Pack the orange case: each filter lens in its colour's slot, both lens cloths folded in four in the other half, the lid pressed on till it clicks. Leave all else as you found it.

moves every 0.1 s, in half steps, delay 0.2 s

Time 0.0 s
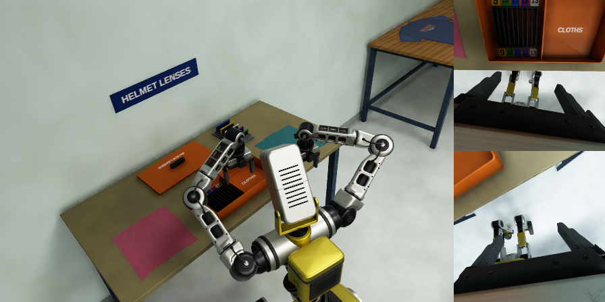C537 R559768547500600500588500548110e626720522 L487756534500600500588500548110e446734484

hold
R500496500 L500496500
R500490500e500490500 L500488500e500488500
R500478500e500476500 L500478500e500478500
R500468500e500466500 L500468500e497466500
R500458500e500460500 L500460500e500460500
R500450500e498456499 L500450500e503454500
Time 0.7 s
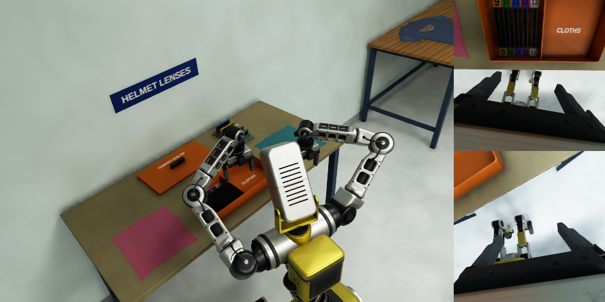C537 R559763547500600500588500548110e626716522 L487752534500600500588500548110e446729484

R500448500e498456499 L500448500e504454501
R500454500e498458499 L501454498e503456500
R500460500e500460500 L500460500e500460500
R500460500e500460500 L500460500e500460500
R500462500e500460500 L500462500e500460500
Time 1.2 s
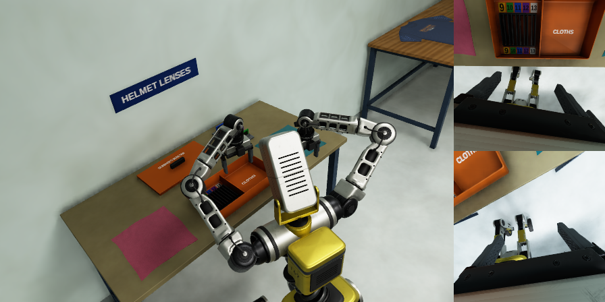C537 R559750547500600500588500548110e626704522 L487739534500600500588500548110e447717484

R500464500e500460500 L500464500e500462500
R500462500e500460500 L500460500e500460500
R500462500e500460500 L500460500e500460500
R500460500e500460500 L500460500e500460500
R500458500e500460500 L500460500e500460500
